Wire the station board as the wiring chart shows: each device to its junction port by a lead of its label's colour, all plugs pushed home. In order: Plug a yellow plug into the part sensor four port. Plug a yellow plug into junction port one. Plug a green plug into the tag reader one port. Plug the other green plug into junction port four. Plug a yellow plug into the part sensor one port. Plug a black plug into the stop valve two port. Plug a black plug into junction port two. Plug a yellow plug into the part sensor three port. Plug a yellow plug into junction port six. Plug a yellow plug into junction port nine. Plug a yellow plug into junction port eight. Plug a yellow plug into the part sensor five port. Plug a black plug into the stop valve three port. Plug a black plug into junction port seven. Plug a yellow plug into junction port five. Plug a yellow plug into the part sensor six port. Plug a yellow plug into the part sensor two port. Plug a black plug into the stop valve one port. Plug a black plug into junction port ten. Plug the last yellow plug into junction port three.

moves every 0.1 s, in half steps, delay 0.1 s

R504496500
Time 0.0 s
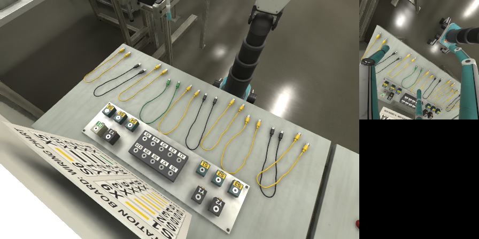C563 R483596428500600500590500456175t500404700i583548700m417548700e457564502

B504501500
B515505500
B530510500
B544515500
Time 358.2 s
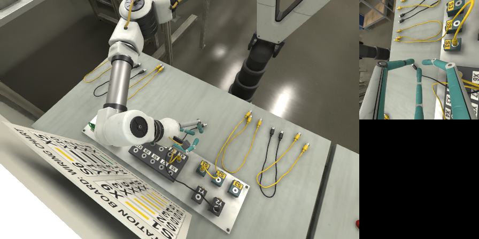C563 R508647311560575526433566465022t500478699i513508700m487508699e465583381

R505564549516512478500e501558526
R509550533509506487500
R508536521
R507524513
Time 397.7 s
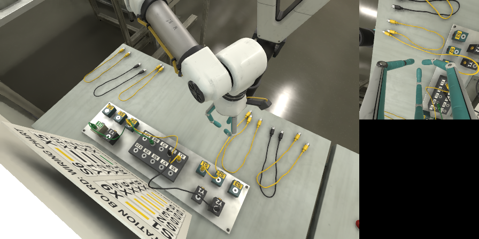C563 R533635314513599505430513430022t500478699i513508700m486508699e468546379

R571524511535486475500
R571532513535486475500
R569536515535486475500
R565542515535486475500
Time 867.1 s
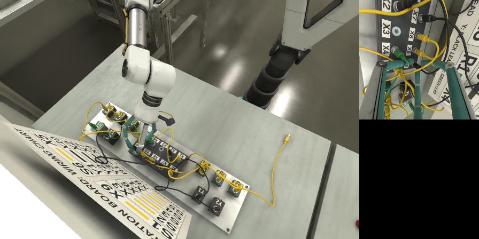C563 R453653299462578451436439454027t500476699i512507699m480507699e471571420

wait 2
Rt500499500i501501500
Rm500501500
R504496500
R504494500502500502500
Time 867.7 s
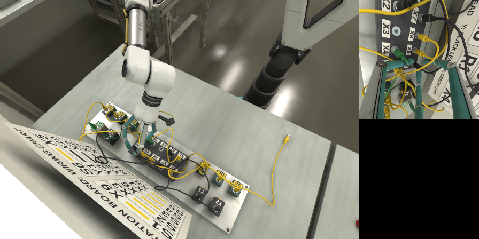C563 R452654299462578450436439454029t500477699i516509699m483510699e471571420

R504492502503502506500
R506488503507502509500
R506486505509502511500
R507484507509502511500
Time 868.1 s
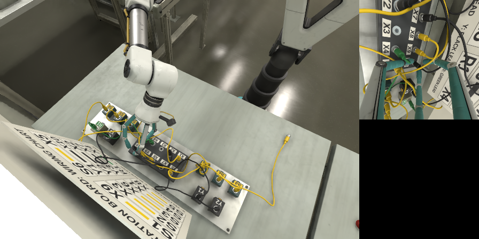C563 R453653300459578453437438452029t500476699i516509699m482510699e471571419

R507486507507502511500
R507488507507504511500
R506490505505502509500
R504492502505502507500
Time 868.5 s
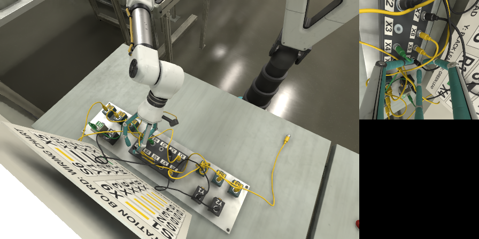C563 R453651301454577457440437451030t500476699i517509699m482510699e471570417

hold
R504496502
hold
hold
Ri496498501m504498501
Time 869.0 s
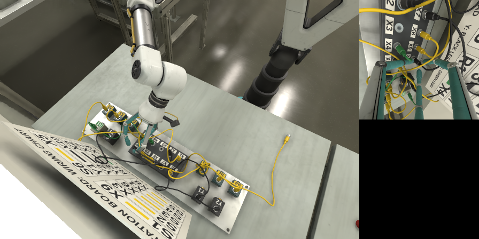C563 R453650301452577458441436450030t500476699i517509699m482510699e471569416

hold
R504496500i496498501m504498501
Ri495497500m505497500
Ri494497499m506496499
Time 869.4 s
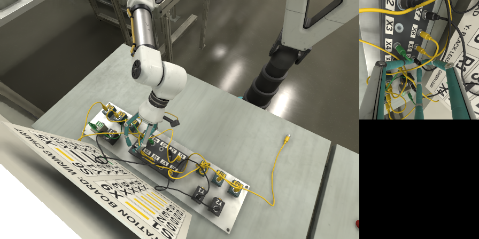C563 R453650301452577458441436450024t500476699i513507700m487508701e471569416

Ri494497499m506496499
Rm505497499
Ri494496499m505497499
Ri493496498m506497499
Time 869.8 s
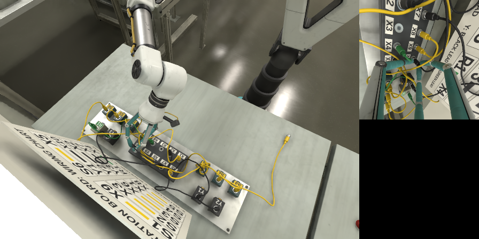C563 R453650301452577458441436450016t500476699i508504700m492505700e471569416

Ri492497498m507497499
Ri492497497m508498498
Ri491498497m509498497
Rm510498496
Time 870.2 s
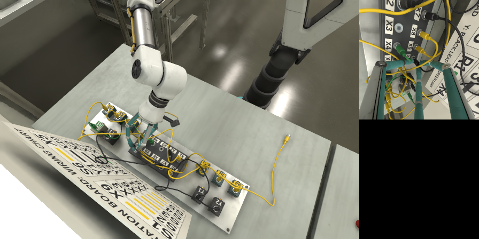C563 R453650301452577458441436450014t500476699i507503700m492504701e471569416

hold
hold
Ri502501500m496502500
Ri504502499m496502499
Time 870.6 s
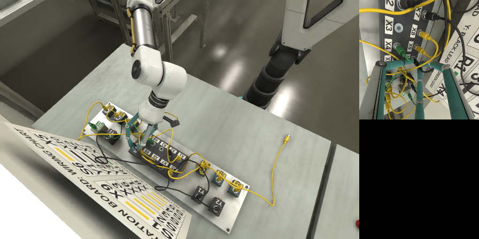C563 R453650301452577458441436450011t500476699i504503699m496505699e471569416

Rm496502499
Ri504502499m496502499
Ri505503499m495503500
Ri505503500m496502501
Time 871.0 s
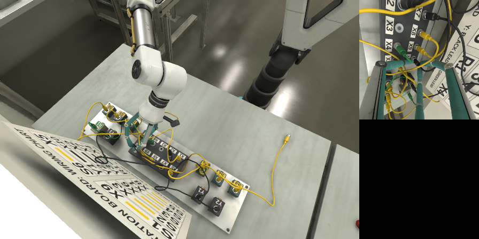C563 R453650301452577458441437450019t500476699i509506698m491508698e471569416

Ri503502501m498501501
Rm499499501
Ri500500501
hold
Rm500499500
Ri501500500
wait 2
R506498503
hold
R508500503
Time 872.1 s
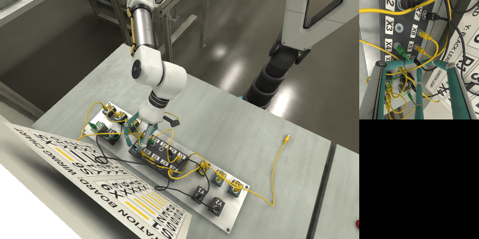C563 R453650301452577458441436450024t500476699i513508699m487508700e471569416

R508498503
hold
hold
hold
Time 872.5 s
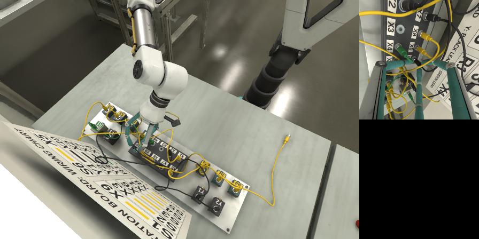C563 R454651302452577458441437450024t500476699i513508699m487508700e471569416

Ri496498501m504497500
hold
Ri496497500m505497500
Ri495497499m505497500
Ri494496499
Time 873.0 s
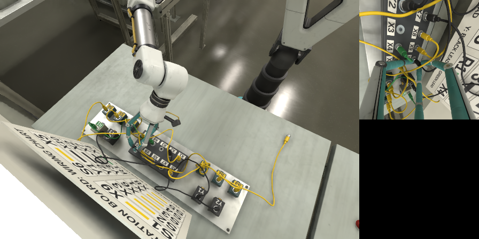C563 R454650302452577458441436450018t500476699i510506700m491505700e471569416

Rm506496499
Ri493497499m507496498
Ri492497498m509496497
Ri490497496m510496496
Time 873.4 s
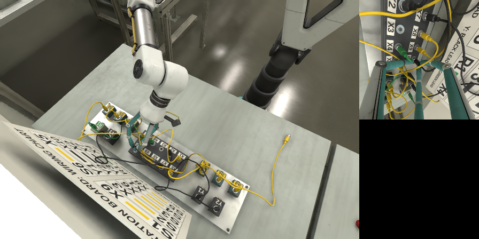C563 R454650302452577458441436450016t500476699i509504701m492504701e471569416

hold
Ri489498496m510497496
hold
hold
R504502502
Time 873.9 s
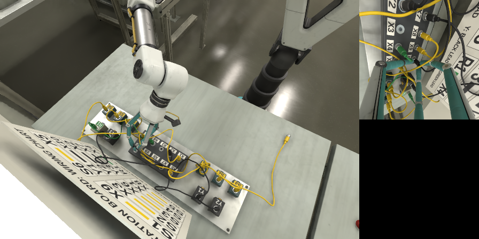C563 R454650302452577458441436450015t500476699i508504700m492503700e471569416

R502504502
R502506502
R502506502
R502508502
R502510502
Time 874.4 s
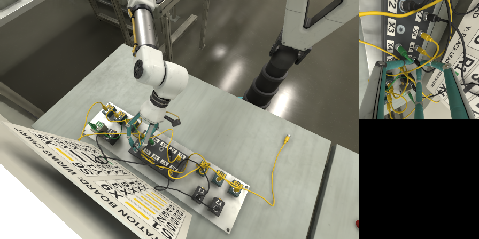C563 R454651302452577458442436450016t500476699i508505700m492504700e471569416

R502512502
R502512502
hold
Ri491496497m506496498
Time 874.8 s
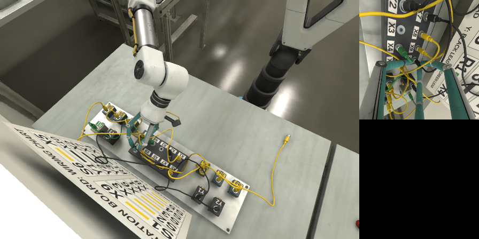C563 R454651302452577458442436450017t500476699i508506700m492506700e471570416

hold
Rm506495498
Ri492495497
hold
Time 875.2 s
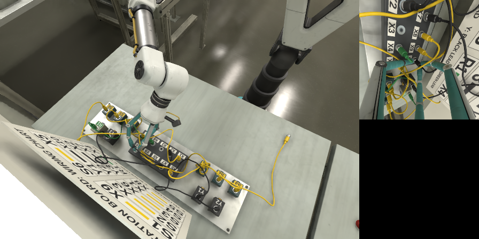C563 R454651302452577458442436450017t500476699i508507700m491507700e471570416

R502510504
R502512504
R500514504
R500516504
R500516504
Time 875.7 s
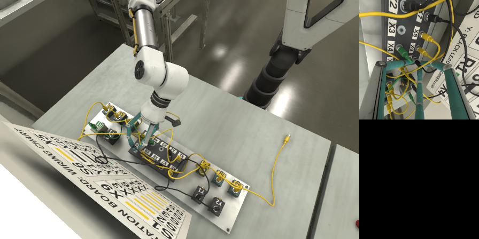C563 R454651302452577458442436450017t500476699i508507700m491507700e471570416

R500516504
hold
hold
hold
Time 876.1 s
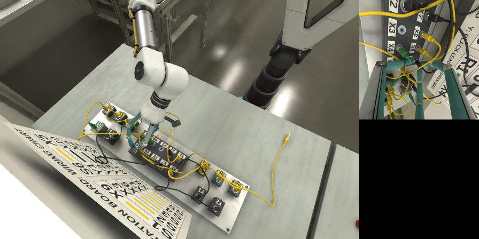C563 R454652302452577458442436450017t500477699i507507700m491507700e471570416

hold
R500506504
R498502502
R496496500
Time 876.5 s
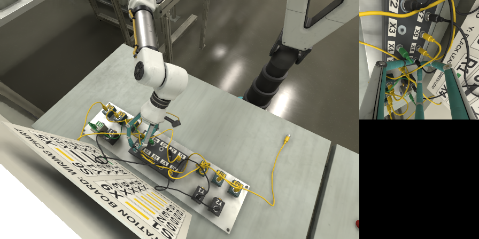C563 R454652302452577458442436450017t500477699i507507700m491507700e471570416

R496494500
R498490500
R498490500
R500488502
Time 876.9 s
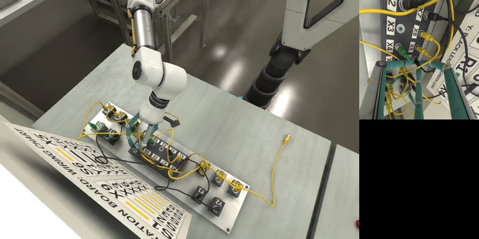C563 R453651302452577458441437450015t500476699i508504700m491504700e471570416

R502488502m506498498
hold
Ri493499498
Ri493498498
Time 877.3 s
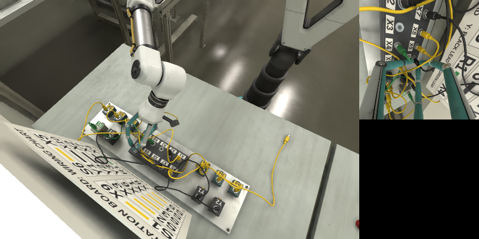C563 R453651302452577459441437450015t500476699i508502700m491502700e471569416

hold
R504494500
hold
Rt500502500i504502499m496502499
hold
Ri503503499m497503499
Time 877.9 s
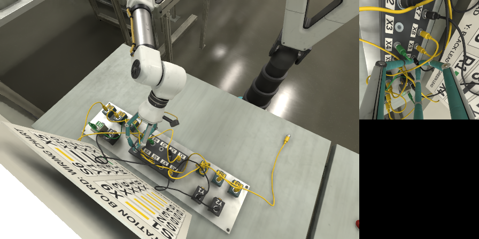C563 R452650302452577458441437450015t500476699i508501700m491502699e471569416

Ri505504500m495503500
Ri503503501m498503501
Ri502503501
hold
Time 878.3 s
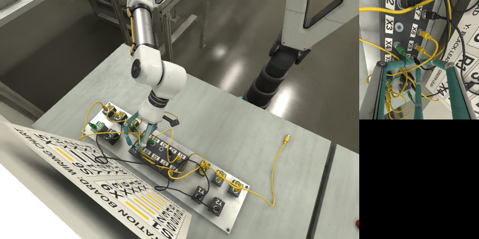C563 R453650302452577458441436450022t500478699i513505699m485506699e471569416

Rm501501500
Ri500501500
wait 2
R508486505
R511472509
R520452516
R528436523
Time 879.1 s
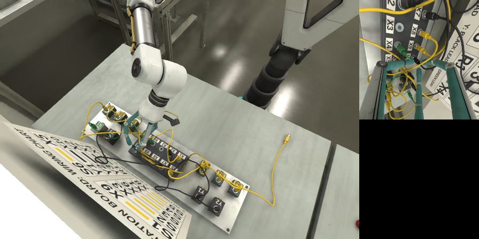C563 R453649302452577458441436450022t500478699i513507700m486508699e471569417

R533424528
R535418530
R533422528
R532430521
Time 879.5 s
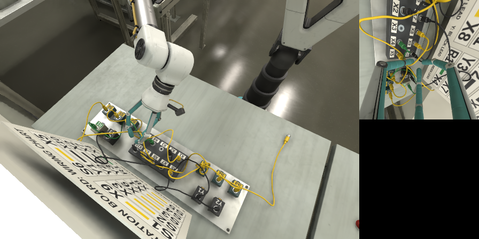C563 R458638306452577458442436450023t500477699i513507700m486508699e470566421

R523452514
R513474507
hold
hold
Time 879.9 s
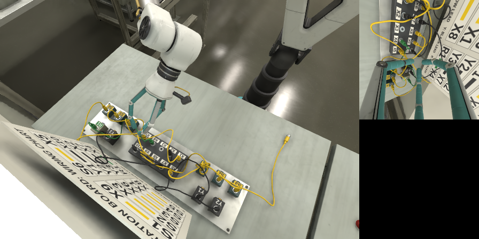C563 R461629309452577458441436450023t500478699i513507700m486508699e470563424

R517492508
R537486516
R568478525e502488504
R593472530
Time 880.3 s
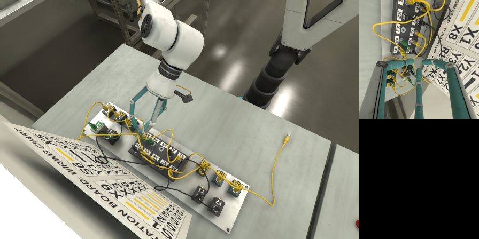C563 R463628310452577458441436450023t500478699i513507700m486508699e470563424

R614474524504500496500
R625480515511500491500
R626484505520498482500
R625488499529496475500
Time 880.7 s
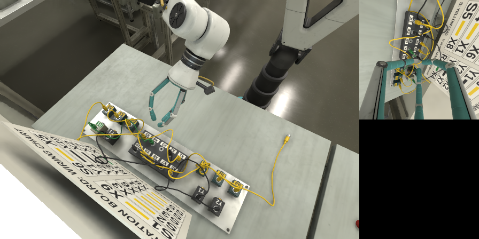C563 R480624314453579460440438449023t500478699i513507700m486508699e471561420

R623492494533496469500e513480413
R624496490535496467500
R622500486535496467500
R618504482533496467500
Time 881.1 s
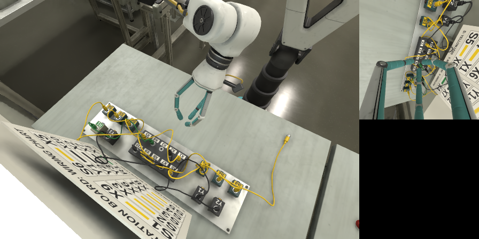C563 R502624315467591474433458438023t500478699i513507700m486508699e473557404

R617508480533496467500
R615510479533496467500
R617512478533494467500
R617516476533494467500e541522412
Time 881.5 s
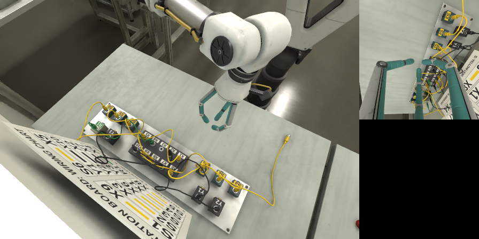C563 R523626313486599492430484431023t500478699i513507700m486508699e478558387

R617520476533496467500
R617524476533496467500
R617526478533496467500
R617530480531496467500
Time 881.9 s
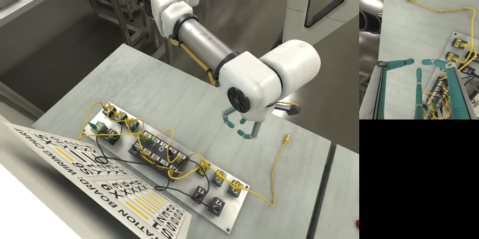C563 R546630309507599515432516429023t500478699i513507700m486508699e489564367

R615536479531496467500
R615542479531496467500
R613548479533496467500
R610552481533496467500
